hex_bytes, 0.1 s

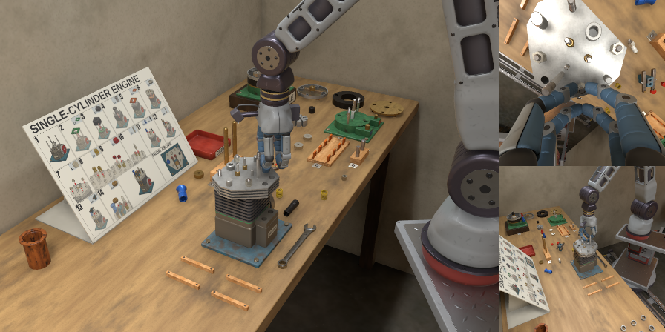R 52 575 962, 0 100 0, -18 0 98, 7, tips 18 -12 145, 18 12 145, -18 5 143, -18 -5 144. Base. Camera 761, 0 52 86, 100 0 0

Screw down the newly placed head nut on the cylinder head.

8008008007FF800858FFF800800800800800800800800800800800800800800800
